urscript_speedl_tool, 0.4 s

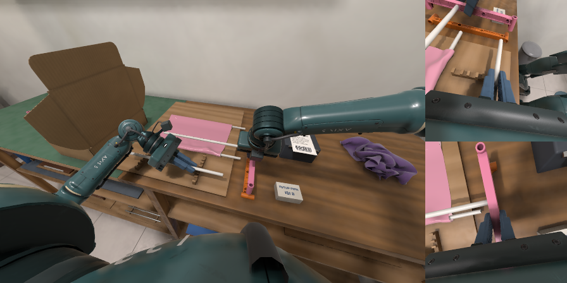R 140 362 333, 11 91 40, 97 0 -26, 15. L -68 371 288, 81 54 -22, -26 0 -96, 9. Base. Head 15 42. Camera 431, 0 67 74, 100 0 0

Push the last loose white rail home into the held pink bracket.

speedl(in_tool([0.000, 0.000, 0.000, 0.00, 0.00, 0.00]), a=5) # right
rq_move(255) # right
speedl(in_tool([0.090, -0.125, 0.073, -0.01, -0.15, 0.01]), a=5) # left
rq_move(255) # left
set_base([0.000, 0.000, 0.000])
set_head([0.00, 0.00])
